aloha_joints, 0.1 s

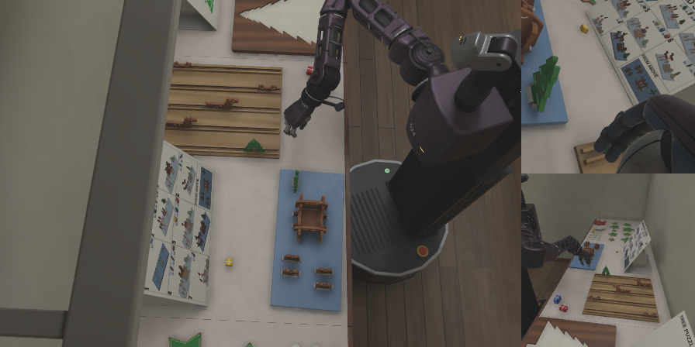R joints 94 76 -113 140 43 -53 60, 387 -189 118, 0 3 -100, 94 34 1, 19, tips 12 23 104, 20 55 105, 5 55 105, -9 33 56, -18 34 49. Torso joints 655. Base. Camera 705 425 1485, -12 -35 -93, -95 30 0
[1.635, 1.328, -1.973, 2.447, 0.758, -0.919, 1.048, 0.24, 0.012, 0.023, 0.104, 0.020, 0.055, 0.105, 0.005, 0.055, 0.105, -0.009, 0.033, 0.056, -0.018, 0.034, 0.049, 0.655, 0.000, 0.000, 0.000]

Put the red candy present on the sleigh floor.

[1.600, 1.522, -1.978, 2.485, 0.708, -0.934, 1.059, 0.24, 0.012, 0.023, 0.104, 0.020, 0.056, 0.105, 0.005, 0.054, 0.105, -0.009, 0.033, 0.056, -0.018, 0.034, 0.049, 0.655, 0.000, 0.000, 0.000]
